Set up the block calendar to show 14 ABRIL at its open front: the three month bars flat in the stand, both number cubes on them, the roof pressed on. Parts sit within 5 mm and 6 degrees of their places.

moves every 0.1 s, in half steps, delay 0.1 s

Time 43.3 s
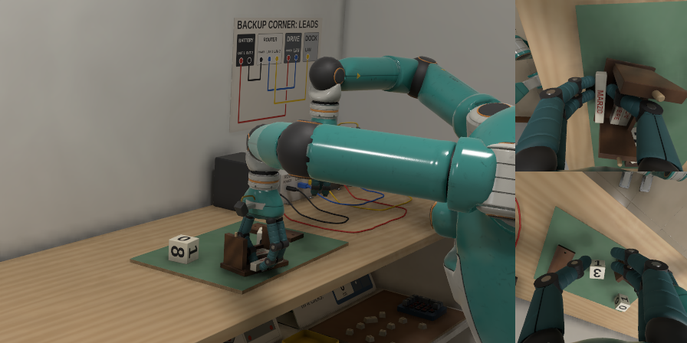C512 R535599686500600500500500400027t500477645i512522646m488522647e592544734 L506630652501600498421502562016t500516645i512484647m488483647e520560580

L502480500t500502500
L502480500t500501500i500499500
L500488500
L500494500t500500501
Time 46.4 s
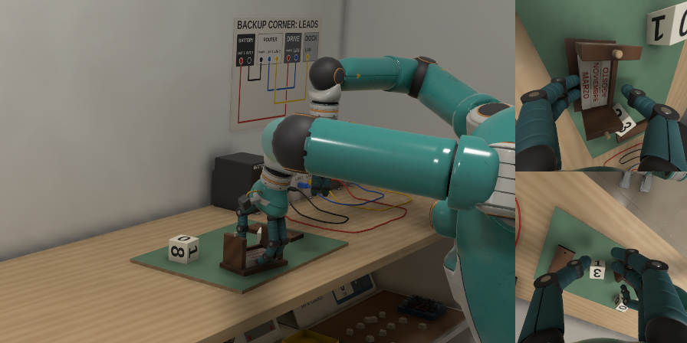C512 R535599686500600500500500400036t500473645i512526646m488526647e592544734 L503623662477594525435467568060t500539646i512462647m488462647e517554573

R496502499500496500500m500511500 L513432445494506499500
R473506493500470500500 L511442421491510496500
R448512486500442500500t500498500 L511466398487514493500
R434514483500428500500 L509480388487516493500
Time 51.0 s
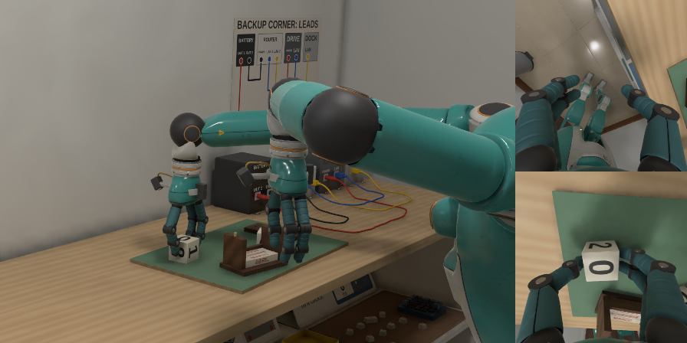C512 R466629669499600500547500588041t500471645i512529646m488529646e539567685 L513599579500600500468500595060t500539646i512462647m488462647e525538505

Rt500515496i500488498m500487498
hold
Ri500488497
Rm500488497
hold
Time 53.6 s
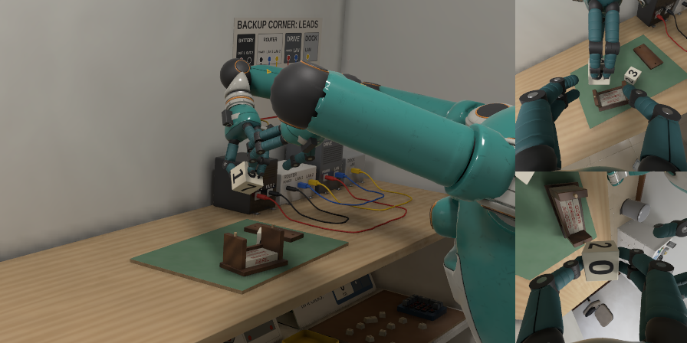C512 R498588667514575435555440442040t500471645i512528646m488528647e562558718 L508580655449563559585525546064t500541646i512460647m488460647e516535549

R506496499498508491500 L495510507500500500500
L498502502
hold
hold
hold
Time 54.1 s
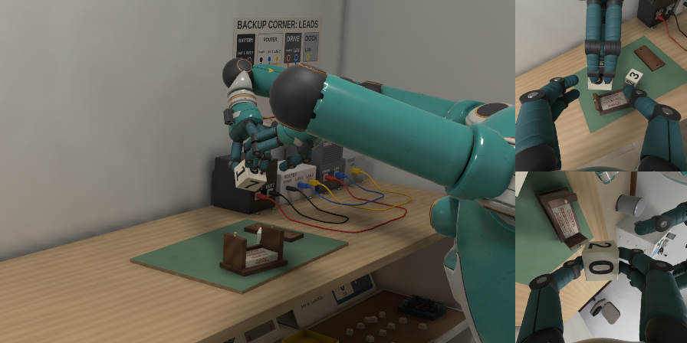C512 R499588667514574434551437441040t500471645i512528646m488528647e562558719 L507581655449563559585526546064t500541646i512460647m488460647e515536550

L488512512
L475524524502502498500
L470532529
L472530527
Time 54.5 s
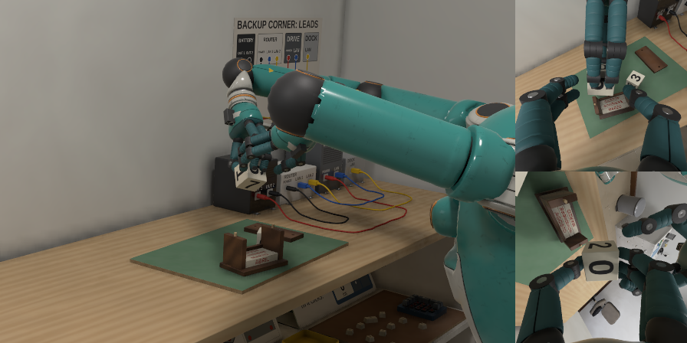C512 R498588667514574434551437441040t500471645i512528646m488528647e562558719 L503585659450563560586524546064t500541646i512460647m488460647e514540552

L480520521
L489512512
L495506505
hold
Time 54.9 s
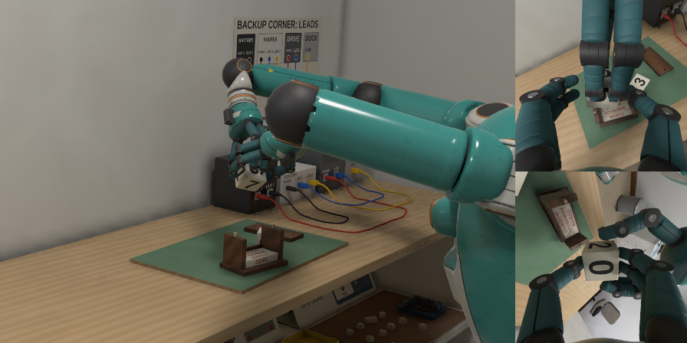C512 R499588667514574434551437441040t500471645i512528646m488528647e562558719 L500588662450563560586524546064t500541646i512460647m488460647e514542555

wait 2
Lt500492500i500508500m500508500
Lt500488500i500512500m500512500
Lt500488500i500512500m500512500
Lt500497499i500502499m500502499
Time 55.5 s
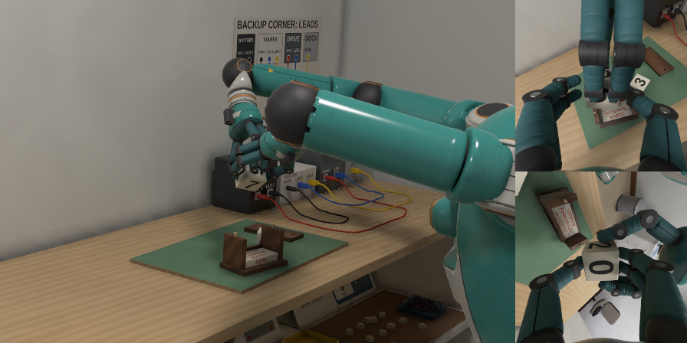C512 R498588667514574434551437441040t500471645i512528646m488528647e562558719 L500588662450563560586524546048t500533646i512468647m488468647e514542555

Lt500494498i500503499m500503499
Lt500489497i500506498m500506498
Lt500485496i500510498m500509498
Li500508498
Lt500484496i500510498m500511498
hold
Li500510498
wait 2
Rt500508498i500494499m500494499
Rt500499500i500499500m500499500
Rt500498500i500501500m500501500
Rt500498500i500503500m500503500
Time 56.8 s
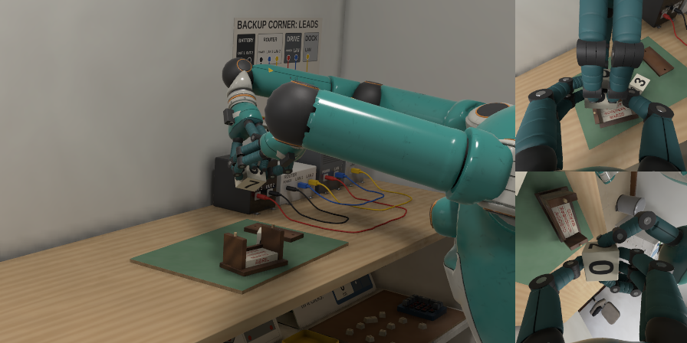C512 R498588666514574434551437441043t500469645i512529647m488529647e562558719 L500588663450563560586524546040t500529645i512472646m488472646e514542555

Rt500497500i500504500m500504500
Rt500493500i500508500m500508500
Rt500493500
hold
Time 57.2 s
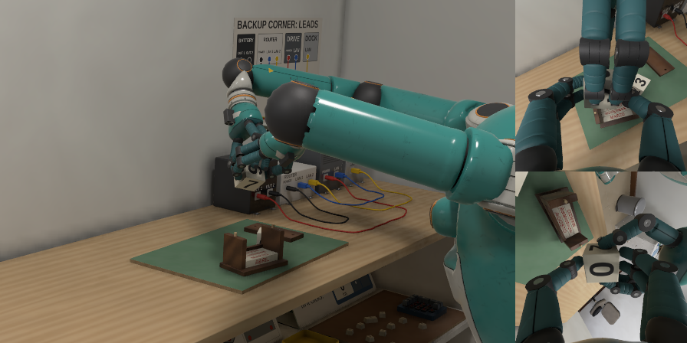C512 R499588667514574434551437441055t500464645i512536647m488536647e562558719 L499588662450563560586524546040t500529645i512472646m488472646e514542555

hold
hold
R498490508t500499500
R495474524
R502462541504500501500
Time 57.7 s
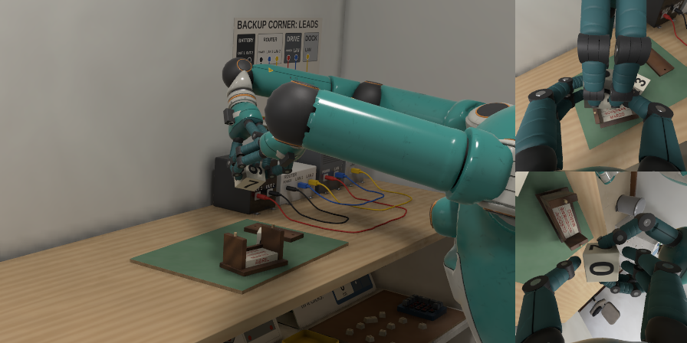C512 R498586668514574434551437441059t500461645i512538647m488538647e562557719 L500588662450563560586524546040t500529645i512472646m488472646e514542555

R514460554514500503500
R540480548526500505500 L500502500502492490500
R567516533539500508500 L500508500503478472500
R588544521547500509500 L500514498506468460500
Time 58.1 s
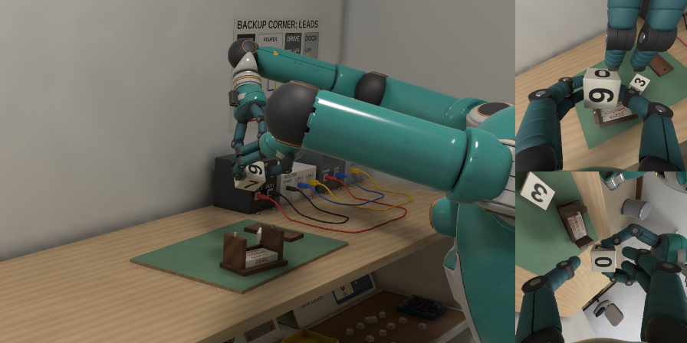C512 R504581678512582444553447433059t500461645i512538647m488538647e570551724 L499589662451565558585519550040t500529645i512472646m488472646e514543556

R596552521551500510500 L500514498507460452500
R592550520549500509500 L501516496506456450500
R580546518543498508500 L501516496503452452500
R568540515537498507500 L498516498503450454500e505504527
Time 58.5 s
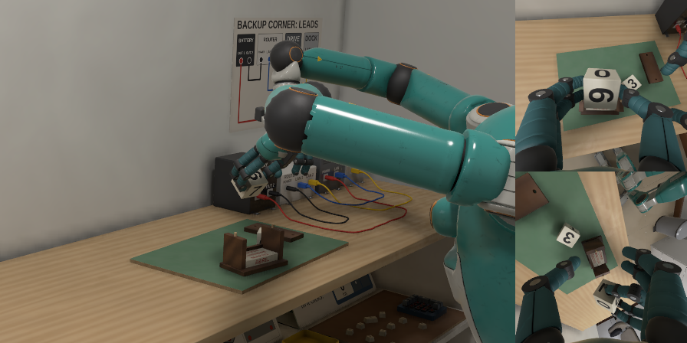C512 R523592683505597478555479419059t500461645i512538647m488538647e586547732 L500592661460578548567489573040t500529645i512472646m488472646e514546560

R555528513527500505500 L498516498500448457500
R543520510522500504500 L498516498498446459500
R529512506514500503500 L498514498497446461500
R516508501508500500500 L498516498495444462500
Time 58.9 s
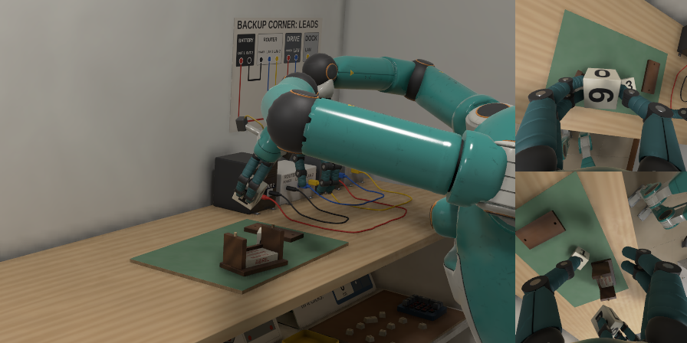C512 R534598686500600498556498417059t500461645i512538647m488538647e592546734 L500596661471589534528473592040t500529645i512472646m488472646e516547567

R506504499504500499500 L498518500492442466500
L500518500492442468500
L500516498489440471500
L498516498487440473500
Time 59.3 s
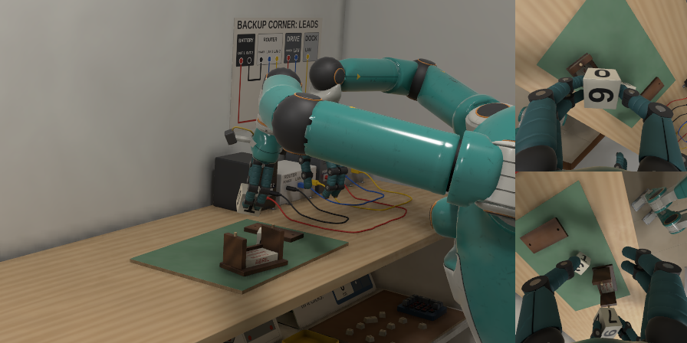C512 R535599687500600500556500417059t500461645i512538647m488538647e592546734 L500600660484597520480477595040t500529645i512472646m488472646e519549576

L498518498486442475500
L498522498485446481500
L500522498487454485500
L500522498490466490500
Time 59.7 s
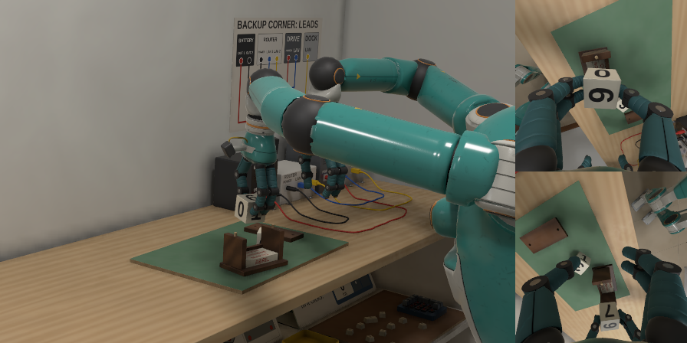C512 R535599686500600500556500417059t500461645i512538647m488538647e592546734 L500604659495600505439493579040t500529645i512472646m488472646e523551585

L500520500493480495500
L500516500
L500508500500498500500
hold
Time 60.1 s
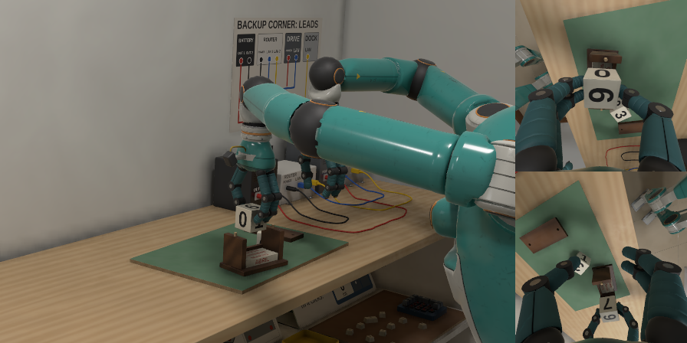C512 R535599686500600500556500417059t500461645i512538647m488538647e592546734 L500608659499600500430499571040t500529645i512472646m488472646e525553588

hold
hold
hold
L498514498500502498500
L497528495
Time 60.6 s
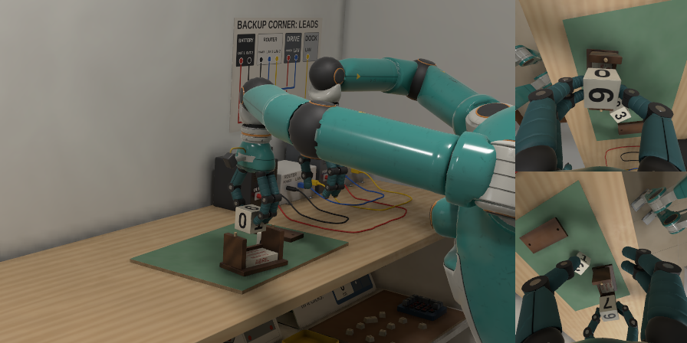C512 R535599686500600500556500417059t500461645i512538647m488538647e592546734 L500608659499600501429499571040t500529645i512472646m488472646e525554588

L496538497500500498500
L498538500
L500536500
L500530500
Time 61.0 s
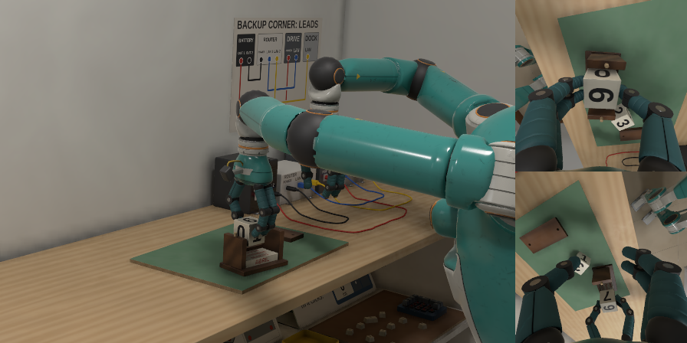C512 R535599686500600500556500417059t500461645i512538647m488538647e592546734 L499616658500600501430500571040t500529645i512472646m488472646e524558587

L498522498
L494516497
L494510497
L496508497
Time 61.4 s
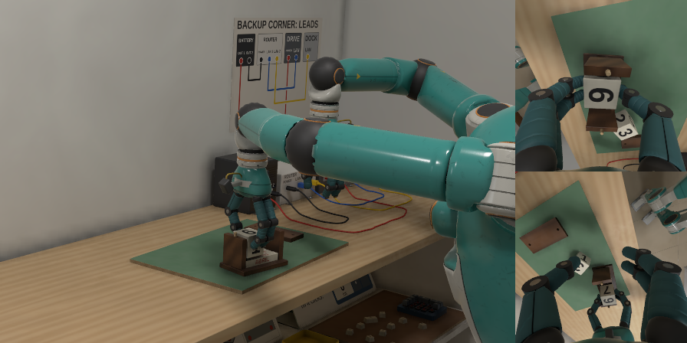C512 R535599686500600500556500417059t500461645i512538647m488538647e592546734 L499621658500600501430500571040t500529645i512472646m488472646e524560587

hold
hold
L498500500
hold
hold
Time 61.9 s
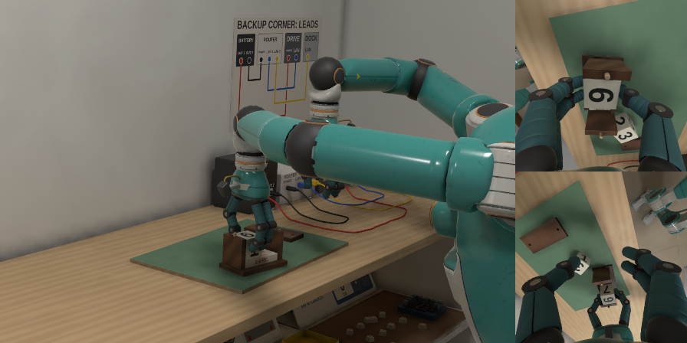C512 R535599686500600500556500417059t500461645i512538647m488538647e592546734 L498622658500600501430500571040t500529645i512472646m488472646e524561587

R491506502501472504500t500498500i500502500m500502500 Lt500489497i500508498m500509498
R483512503502446511500 Lt500496499i500503499m500503499
R479516504504434513500 Lt500501500i500499500m500499500
R479516504508434512500 Lt500502500i500498500m500498500
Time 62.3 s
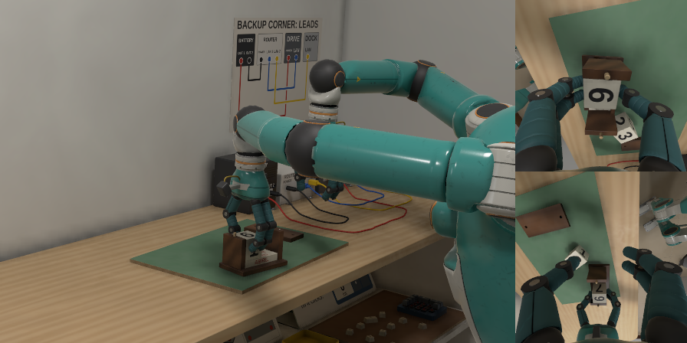C512 R532601687494600501579505439063t500459645i512539647m488539647e593547735 L498622658500600501430499571042t500530645i512471646m488471646e524561587

R481516504510434512500 Lt500503500i500497500m500497500
R481516502510434512500 Lt500504500i500496500m500496500
R481514502510434512500e506500501 Lt500509500i500492500m500492500
R481514502512434511500e504498501 L500496500
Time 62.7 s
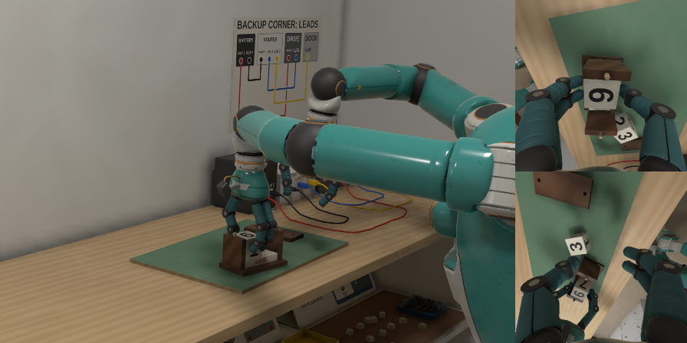C512 R528604688485599503598515484063t500459645i512539647m488539647e593548735 L498622658500600501430499571052t500535645i512466646m488466646e524561587

R481514504514434511500 L502474500t500505500i500495500
R481516504514436511500 L503452496
R479514504516434511500 L505438473
R479514502518436512500 L509440441
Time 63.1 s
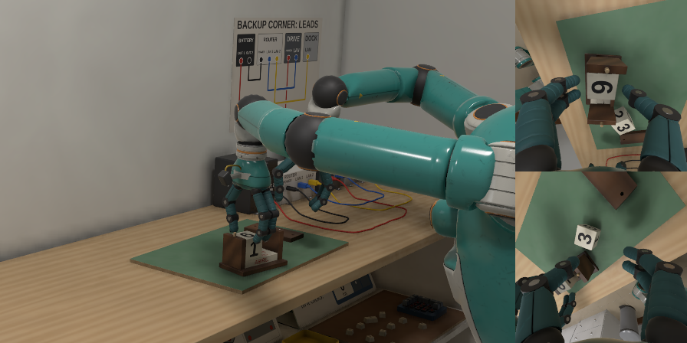C512 R523608689475597504592522534063t500459645i512539647m488539647e594549735 L499613656500600501430499571061t500540645i512462646m488462646e522556584

R479514502520436510500 L513454411
R479516502522436510500 L517474391
R479518504524438511500 L521482380
R479516504525438509500 L524482374
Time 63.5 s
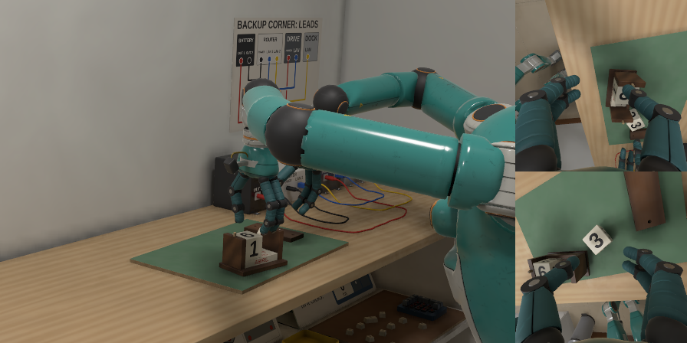C512 R518611689466594505564519575063t500459645i512539647m488539647e594551736 L503606634499600501430498571061t500540645i512462646m488462646e513551559

R481516502525440509500e500502502 L525482372
R483514503525446509500 L524486374
R485510503521456508500 L522484376
R489510504515468505500 L520484377
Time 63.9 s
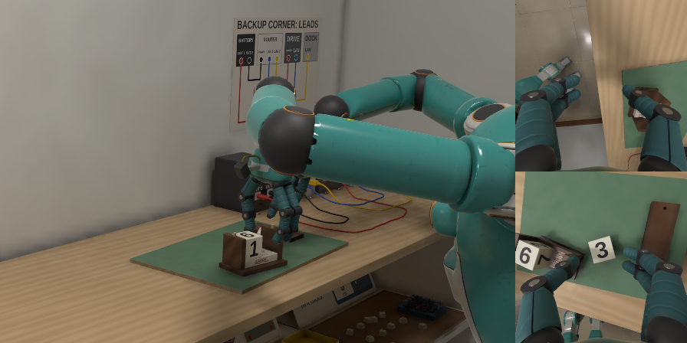C512 R514614690458590506528507596063t500459645i512539647m488539647e594552736 L508602607499600501430498571061t500540645i512462646m488462646e513549532

R491506502514476503500 L517484389
R494506501512480502500 L517488401496500497500
L515492423
R498502500502496500500 L511494443498500500500
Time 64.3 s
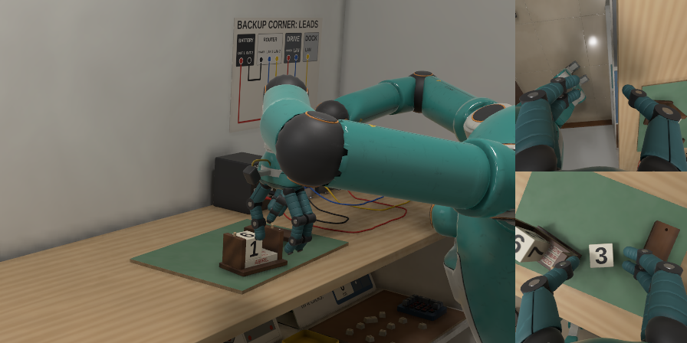C512 R512615690455589507514500599063t500459645i512539647m488539647e594553736 L512599586500600501430500571061t500540645i512462646m488462646e519547512

L508496461
L504498470
L501498484
hold
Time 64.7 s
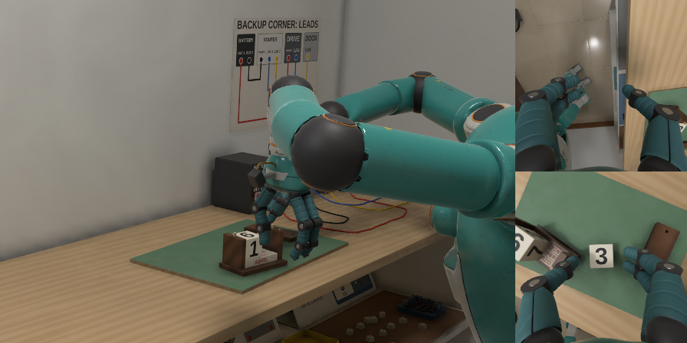C512 R512615690455589507513499599063t500459645i512539647m488539647e594553736 L513598579500600500430500571061t500540645i512462646m488462646e522547505

L500500500
hold
R500504500
R502520500
R502540500
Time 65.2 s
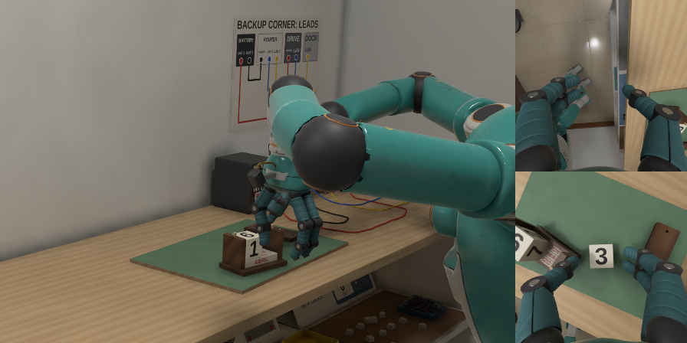C512 R512617690455589507514499599063t500459645i512539647m488539647e593553736 L513598579500600500430500571061t500540645i512462646m488462646e522547505

R500552500
R500554502
R500542502
R502526502e498504500
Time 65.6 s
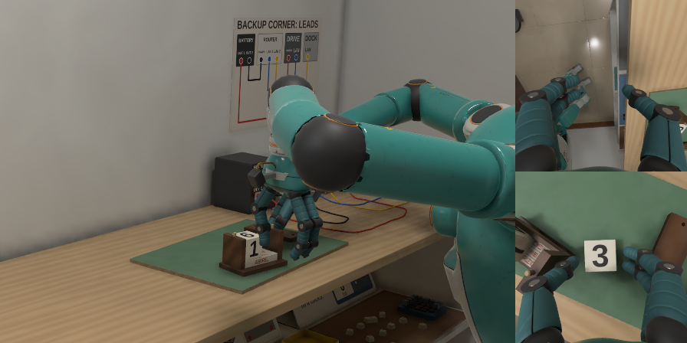C512 R512627690455589507514499599063t500459645i512539647m488539647e592558736 L513598579500600500430500571061t500540645i512462646m488462646e522547505

R502512500
hold
R500502500
hold
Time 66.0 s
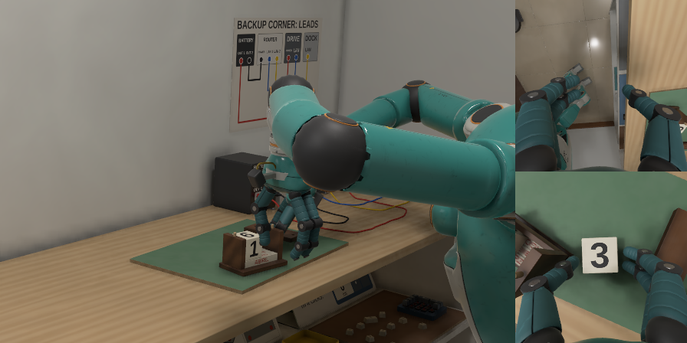C512 R512629691455589507514499599063t500459645i512539647m488539647e592558736 L513598579500600500430500571061t500540645i512462646m488462646e522547505

Rt500504500i500496500m500496500
Rt500512500i500488500m500488500
Rt500512500i500488500m500488500
Rt500501500i500499500m500499500
Rt500506499i500495499m500495499
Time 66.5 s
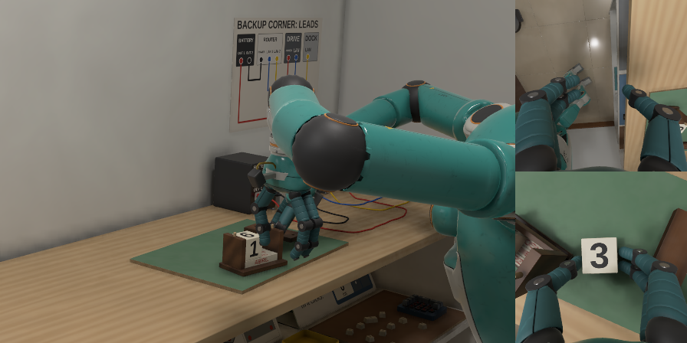C512 R512629691455589507514499599043t500469645i512530647m488530647e592558736 L513598579500600500430500571061t500540645i512462646m488462646e522547505

Rt500512497i500490498m500490498
Rt500517496i500487497m500486497
hold
Rt500516496i500488497m500488497
Rt500515496
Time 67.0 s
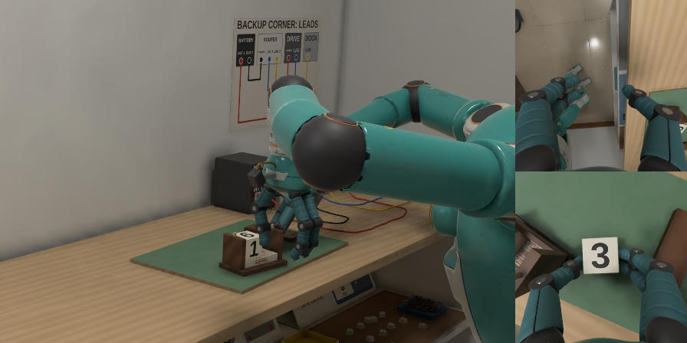C512 R512629691455589507514499599040t500471645i512528646m488528647e592558736 L513598579500600500430500571061t500540645i512462646m488462646e522547505

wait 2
R500474500 L488492539513518494500
R500444498 L475484577527536487500
R497414493496490499500 L469480600537548487500e475520544
R492398488492478498500 L467482608543552490500
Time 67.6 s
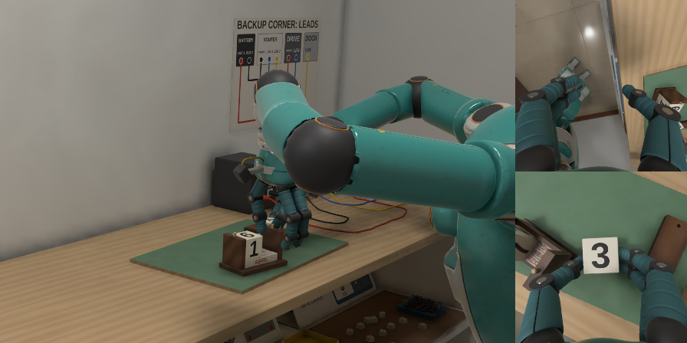C512 R512618690455589505511500599040t500471645i512528646m488528647e594554736 L509596593509598516447491584061t500540645i512462646m488462646e519549511

R485406481485458501500 L466478614548552493500
R481426474481440504500 L464476613552552496500
R477452473478434510500 L462478613553550500500
R475470471477432516500 L460478612554546504500
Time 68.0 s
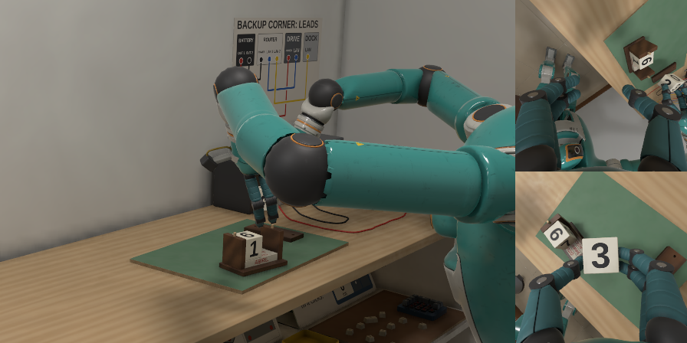C512 R509602684456587476472513595040t500471645i512528646m488528647e598549736 L501590618524587544481460590061t500540645i512462646m488462646e513558525

R475480469477434524500e504510503 L460478612555544509500
R475480469476438530500 L464482613557540511500
R475480471475442534500 L469484606553534512500
R477484473476446538500 L477488597547528511500
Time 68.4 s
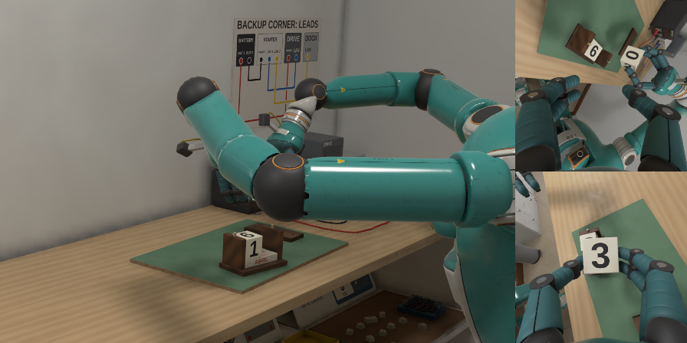C512 R503597677460571442431517570040t500471645i512528646m488528647e597553737 L494586642535567566509428569061t500540645i512462646m488462646e511568543

R480486478479454537500 L484494581537520511500
R485490481482466531500 L494502562527512509500
R490492486487478524500 L500506541515506505500
R493496493493486517500 L504510523506502501500
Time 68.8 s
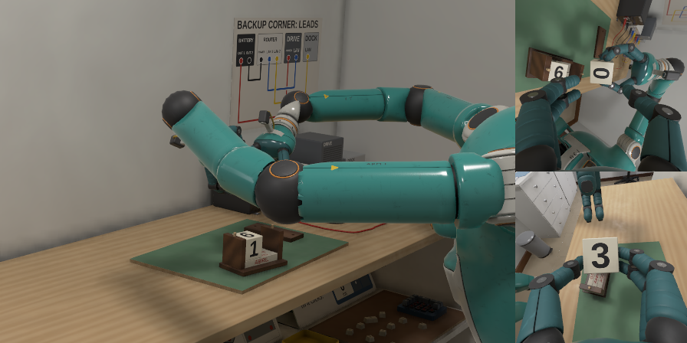C512 R500594672463553424412507547040t500471645i512528646m488528647e594562737 L492585656540555574520416551061t500540645i512462646m488462646e513572556

R496496497
R500500498
hold
hold
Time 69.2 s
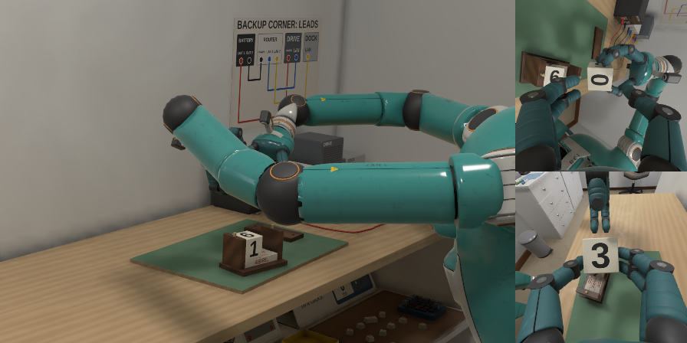C512 R500594672463551422411504545040t500471645i512528646m488528647e593563737 L492586657540554574521416550061t500540645i512462646m488462646e513572556

hold
L508512514500498498500
L515524527
L521530537500498498500
L521528537
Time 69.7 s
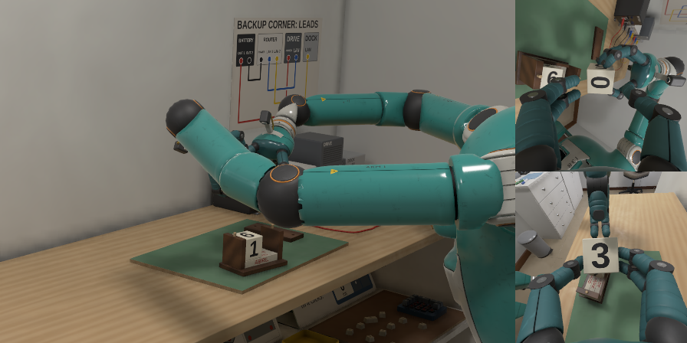C512 R500594672463551422411504545040t500471645i512528646m488528647e593563737 L494589661540554575519416550061t500540645i512462646m488462646e513575559

L515522527
L509514516
L503506507
hold
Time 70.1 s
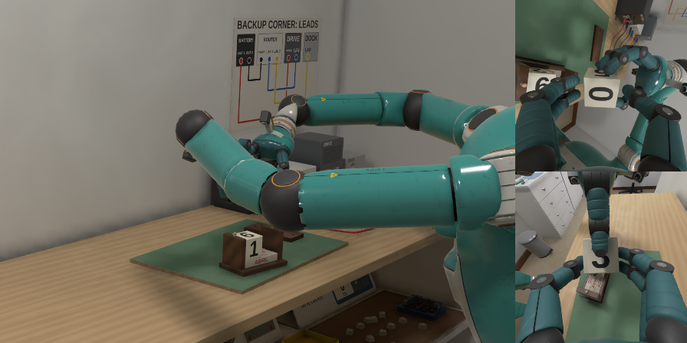C512 R500594672463551422411504545040t500471645i512528646m488528647e593563737 L497593666539553575519416550061t500540645i512462646m488462646e514577561

L500500500
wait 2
Lt500492500i500508500m500508500
Lt500488500i500512500m500512500
Lt500489500i500511500m500511500
Lt500496500i500503500m500503500
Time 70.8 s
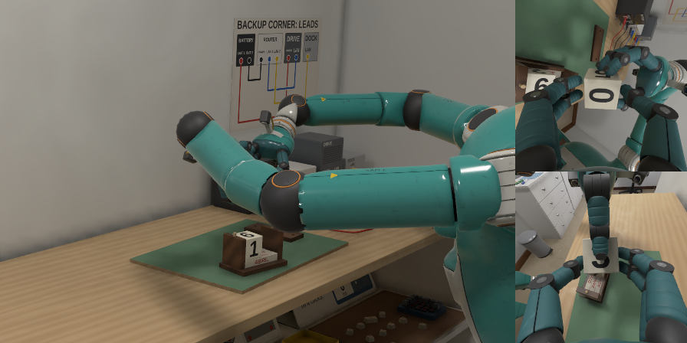C512 R500594672463551422411504545040t500471645i512528646m488528647e593563737 L497593666539553575519416550045t500532645i512470646m488470646e514577561

Lt500492498i500505499m500506499
Lt500486496i500510498m500510498
Lt500485496
Lt500485496i500512497m500512497
Lt500485496m500513497
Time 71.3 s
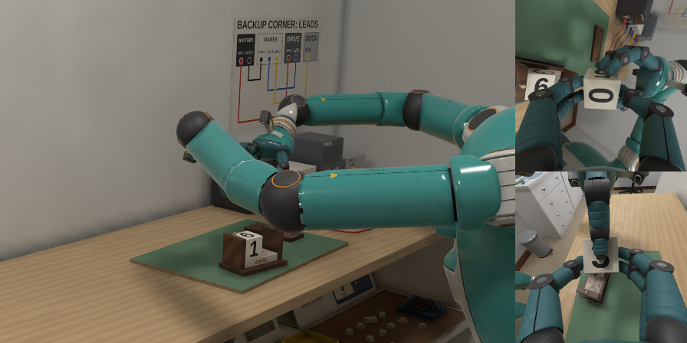C512 R500594672463551422411504545042t500470645i512529647m488529647e593563737 L497593666539553575519416550040t500529645i512472646m488472646e514577561

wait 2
Rt500508498i500494499m500494499
Rt500501500i500499500m500499500
Rt500498500i500501500m500501500
Rt500497500i500503500m500503500
Rt500497500i500504500m500504500
Rt500493500i500508500m500508500
Rt500493500
hold
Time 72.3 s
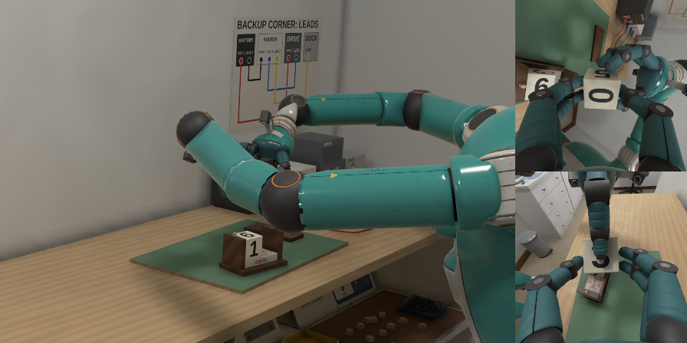C512 R500594672463551422411504545055t500463645i512536647m488536647e593563737 L497593666539553575519416550040t500529645i512472646m488472646e514577561

hold
hold
R504494511
R515482529
R529472550505500497500
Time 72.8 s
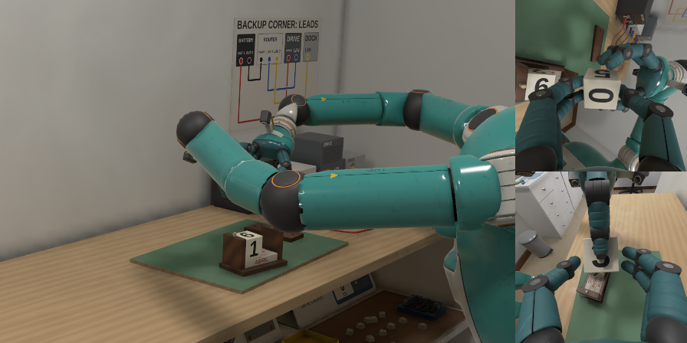C512 R500593673463551422411504545059t500461645i512538647m488538647e595562737 L497593666539553575519416550040t500529645i512472646m488472646e514577561

R543468563514500492500
R556478560529500487500 L502502500489494496500
R566502547547498479500 L508508500470484488500
R572520538559498471500 L513510498452474483500
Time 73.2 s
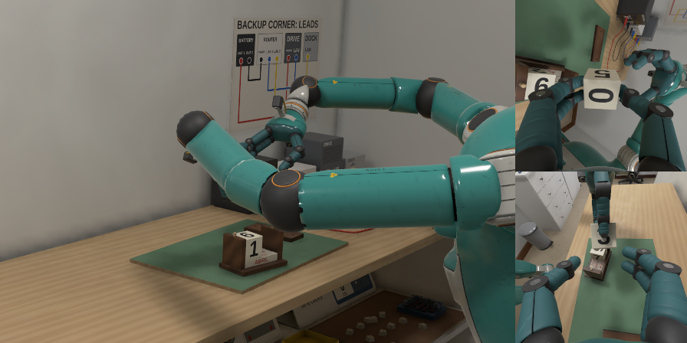C512 R510588686467564431411504546059t500461645i512538647m488538647e604552738 L497594666538557573515418556040t500529645i512472646m488472646e514574562

R575526535561500469500 L515512499444466483500
R575528535561500469500 L516514501442460485500
R573528534561500471500 L518516501441456487500
R563524531554500476500 L518516501443454489500
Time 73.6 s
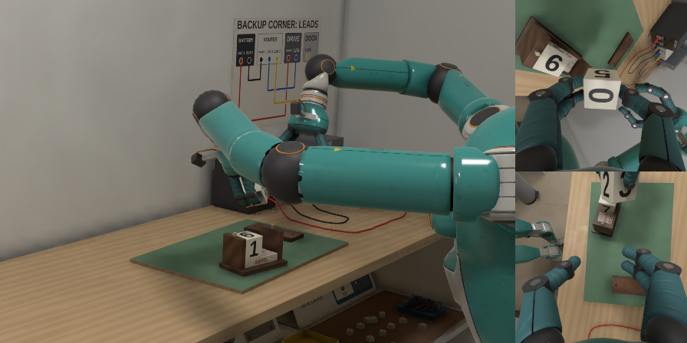C512 R527594694485593467412502547059t500461645i512538647m488538647e606547737 L501598666530579554487447584040t500529645i512472646m488472646e515562569

R552520524545500480500 L516514501446452494500
R537516517534500484500 L516516501447450498500
R524510513523500488500e488496498 L518518501449450500500
R513506507512500492500 L516520501455452503500
